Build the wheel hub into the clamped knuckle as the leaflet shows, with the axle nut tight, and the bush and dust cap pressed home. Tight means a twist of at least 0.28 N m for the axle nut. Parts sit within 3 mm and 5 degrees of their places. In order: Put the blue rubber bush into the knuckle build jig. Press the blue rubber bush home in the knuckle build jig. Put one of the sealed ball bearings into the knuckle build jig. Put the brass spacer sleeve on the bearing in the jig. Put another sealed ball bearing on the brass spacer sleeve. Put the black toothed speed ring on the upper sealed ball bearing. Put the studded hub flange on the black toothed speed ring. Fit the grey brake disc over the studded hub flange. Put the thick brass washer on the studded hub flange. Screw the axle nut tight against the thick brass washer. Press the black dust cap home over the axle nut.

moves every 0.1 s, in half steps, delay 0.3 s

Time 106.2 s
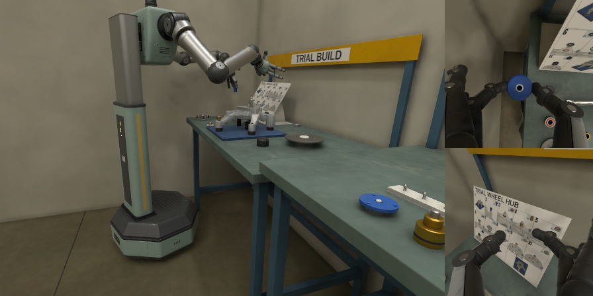C516 R573502662555544571578502438040t500470644i523603629m500528646r477599633e495501553 L526528769536593511530500405033t500527644i523417643m500476646r477413641e428477737

R496488473491520505500e486578629
R496494487494510503500e487558617 L496498501
Re497524564
hold
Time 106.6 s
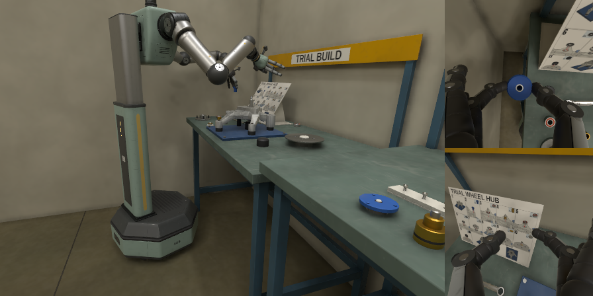C516 R573498652566551555563501423040t500470644i523603629m500528646r477599633e494511567 L526527768536593511530500405033t500527644i523417643m500476646r477413641e428477737

hold
hold
hold
hold
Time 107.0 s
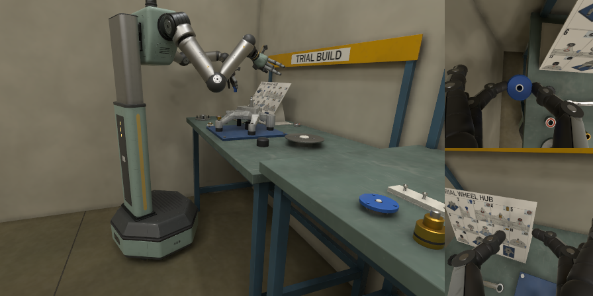C516 R573498651567553552561500421040t500470644i523603629m500528646r477599633e493514574 L526528769536593511530500405033t500527644i523417643m500476646r477413641e428477737

R496496501e500502512
R496496501500502500500
hold
hold
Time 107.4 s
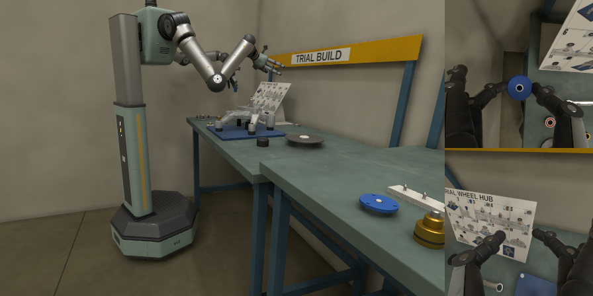C516 R573498651567553552561500421040t500470644i523603629m500528646r477599633e493514575 L526528769536593511530500405033t500527644i523417643m500476646r477413641e428477737

hold
B499499497
B497498489
B493495478
